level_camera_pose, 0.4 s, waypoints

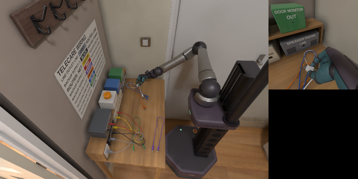R -22 986 980, -48 81 -34, -58 0 81, 2, tips 15 36 124, 16 60 125, 7 45 62, -10 43 55, -22 42 50. Base. Camera 1845, -5 73 68, 100 6 0
R494746495452581466442500581002t500500500i500500500m500500500r500500500l500500500 B500500500

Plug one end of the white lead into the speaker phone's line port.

R485747503441581497495499600000t502515495i502484494r500499500
